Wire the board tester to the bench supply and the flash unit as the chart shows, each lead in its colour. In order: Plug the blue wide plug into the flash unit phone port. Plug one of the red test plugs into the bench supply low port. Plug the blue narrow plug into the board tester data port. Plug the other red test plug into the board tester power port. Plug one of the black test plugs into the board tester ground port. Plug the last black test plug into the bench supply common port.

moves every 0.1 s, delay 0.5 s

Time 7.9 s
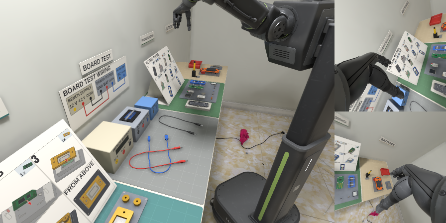C531 R603520581500600500456500590081t513490603i518589604m503589605r489590602l476588586e688490552 L517537502501600501560500420079t513506605i520415606m505415605r492466556l482468551e525493408

L491535454499483500500t500500499i500503499m500503500r500500501l500500501
L491537454499483500500i500502499m500503500
L491538455499483500500i500502499m500504500
L491538456499484500500t500497500i500503500m500503500
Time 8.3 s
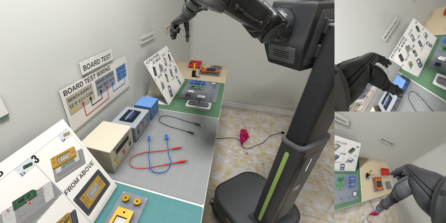C531 R603520581500600500456500590081t513490603i518589604m503589605r489590602l476588586e688490552 L514547488500600501572500431069t513500605i520418606m505418606r492466555l482467550e529498397

L492538457499484500500t500490501i500505501m500505500r500500499l501500499
L492538458499484500500t499500500i500501500m500501500l501500500
L493539460499484500500t500498500i500503500m500503500r500499500
L493539462499484501500t500500499m500502500r500500501
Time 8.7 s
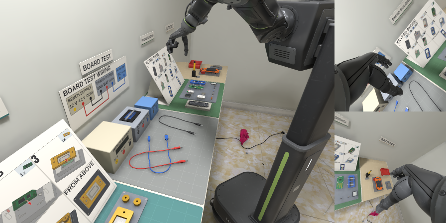C531 R603520581500600500456500590081t513490603i518589604m503589605r489590602l476588586e688490552 L510560473500600500585500447066t513500605i520421605m505421605r492466556l482467550e538493389

L493539463499484501500i500503500m500504500
L494538465500485500500t500497500i500503500
L494537468500486500500t500497500i500503500m500503500
L494536471499487500500t500497500i500503500
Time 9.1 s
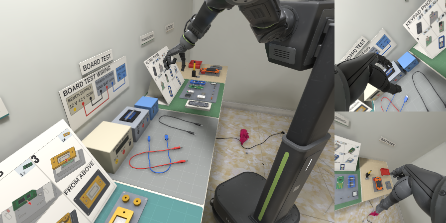C531 R603520581500600500456500590081t513490603i518589604m503589605r489590602l476588586e688490552 L507573459501600500593500464058t513495605i520424606m505425605r492466555l482467550e543493385

L495535473499487501500t500494500m500503500r500500499l500500499
L496532476499488501500t499500500i500499500m500501500
L497530479499489501500t500498500i500500499m500501500
L497527482500490500500t500490499i500505499m500505499r500500499l500500499
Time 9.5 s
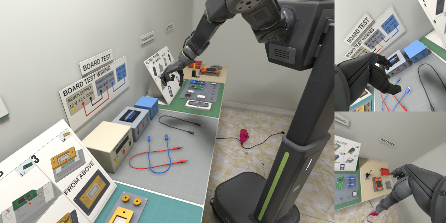C531 R603520581500600500456500590081t513490603i518589604m503589605r489590602l476588586e688490552 L503587446500600500598500481053t513493605i520427606m505429605r492466556l483467550e542497383

L498524484500492500500t500499500i500502500m500501500r500500501l500500501
L499516489500494500500i500502500r500500501l500500501
L500508494
hold
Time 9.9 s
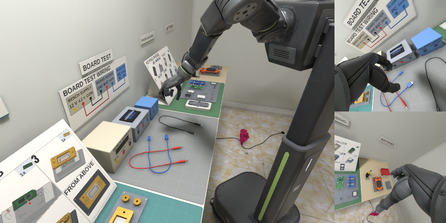C531 R603520581500600500456500590081t513490603i518589604m503589605r489590602l476588586e688490552 L501599437500600500600500496048t513490605i520429606m505431605r492466555l482467550e539502383

hold
hold
hold
hold
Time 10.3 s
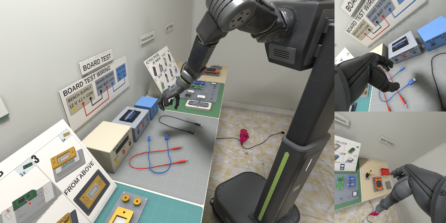C531 R603520581500600500456500590081t513490603i518589604m503589605r489590602l476588586e688490552 L500607433500600500600500505043t512488605i520432605m505432605r492466556l482467550e536507384

L502499499
L503498499
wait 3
L500508499t500499500i500501500m500501500
L498518499t500498500i500502500m500502500
L497529500500499500500t501493499i500503500m500503499r500500499l500500499
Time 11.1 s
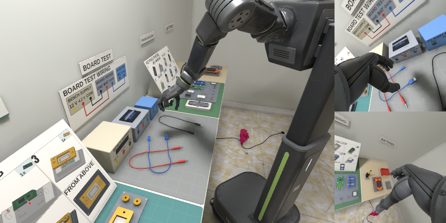C531 R603520581500600500456500590081t513490603i518589604m503589605r489590602l476588586e688490552 L500607432500600500600500506044t512489605i520432605m505432605r492466556l482467550e535507384

L496536499t500498500i500502500m500502500
L496541499t500495499i500503500m500503499
L495543498500499500500t501486498i500508500m500508499r500500498l500500498
L495543498t500499500i500501500m500501500r500500501l500500501
L496541498t501491499i500505500m500504500r500500499l500500499
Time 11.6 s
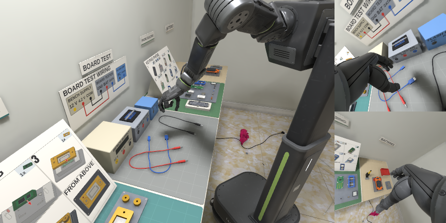C531 R603520581500600500456500590081t513490603i518589604m503589605r489590602l476588586e688490552 L500609432500600500600500506043t512488605i520433605m505433605r492466556l482467550e534509385

L497536499500499501500t499506501i500499500m500499501r500500501l500500501
L498529499
L499518499
L500508499
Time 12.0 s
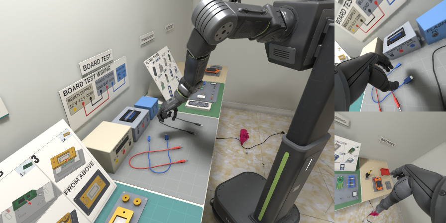C531 R603520581500600500456500590081t513490603i518589604m503589605r489590602l476588586e688490552 L498623432500600500600500507031t513481604i520437605m505437604r492466555l482467549e527517391

hold
hold
hold
hold
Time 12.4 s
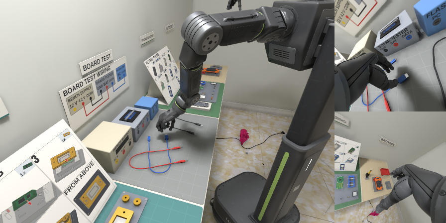C531 R603520581500600500456500590081t513490603i518589604m503589605r489590602l476588586e688490552 L496636432500600500600500508028t513480604i520439605m505439605r492467555l482467549e522526399

hold
hold
hold
hold
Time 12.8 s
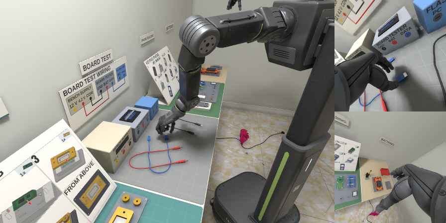C531 R603520581500600500456500590081t513490603i518589604m503589605r489590602l476588586e688490552 L496639432500600500600500508031t512483604i520439605m505439605r492466555l482467550e521528400

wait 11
L501500500
L501502500t500499500i500501500m500501500
L501504500i501500500m501500500
L501506499t500498500m500501500
L501506499t501491499i500504500m500504499r500500499l501500499
L501506499499500500500t500499500i500502500m500502500r500500501l501500500
L502506500t501493499i499504500m500503500r500499500
L502506500t500503500i500500501m500500501r500500501
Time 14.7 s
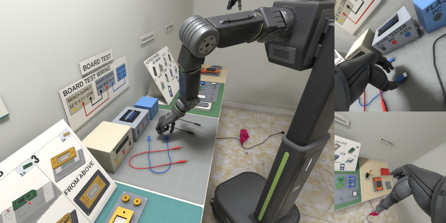C531 R603520581500600500456500590081t513490603i518589604m503589605r489590602l476588586e688490552 L495639432500600500600500508031t512482604i520439605m505439605r492466555l482467550e521528400

L502506499i500500501
L501507499t499504501i500499500m500499500
L501507499
L501506500
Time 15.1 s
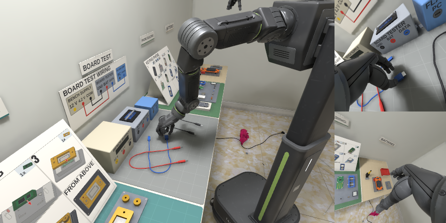C531 R603520581500600500456500590081t513490603i518589604m503589605r489590602l476588586e688490552 L495641432500600500600500508024t513478604i520441605m505442605r492467555l482467549e520529402

L501506500
L501506500
L501504500
hold
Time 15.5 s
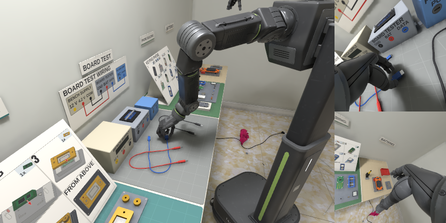C531 R603520581500600500456500590081t513490603i518589604m503589605r489590602l476588586e688490552 L496644432500600499600500508026t513480604i520442606m505442605r492466556l483467550e519531404

hold
L501499499
hold
hold
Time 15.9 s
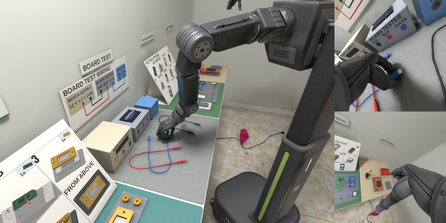C531 R603520581500600500456500590081t513490603i518589604m503589605r489590602l476588586e688490552 L495646432500600499600500508027t512480605i520441605m505441605r492466556l483467550e519533405

Lt501500500
hold
Lt501498500i500501500m500501500
Lt500494500i500505500m500505500
hold
Lt499495500i500505500m500505500
Lt500495500i500505500m500505500
Lt500495500i500505500m500505500
Lt500498499i500501499m500501499
L501500500t501488496i499505498m500504498r500500499l500500499
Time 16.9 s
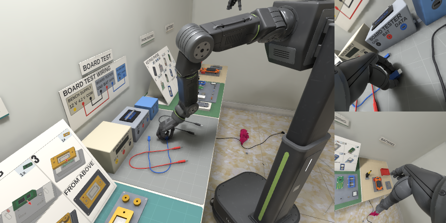C531 R603520581500600500456500590081t513490603i518589604m503589605r489590602l476588586e688490552 L495647432500600499600500508023t513478605i520443605m505443605r492466556l483467550e519534406

Lt502480492i498509497m499508496r500500497l500500498
Lt503475490i498512496m499511495
L501500500t502477491l500500498
Lm500511495r500500498l500500498
